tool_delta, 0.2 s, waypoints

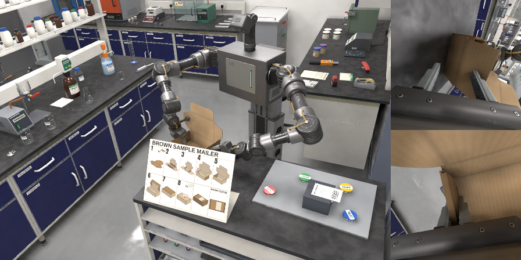R -171 1080 1577, 21 94 28, 67 7 -74, 12. L 20 1028 1353, -61 50 62, -35 -87 35, 65. Base. Camera 1995, -5 54 84, 100 9 0

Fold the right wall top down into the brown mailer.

R499501503503500500497 L501509511501497502503 B500500500
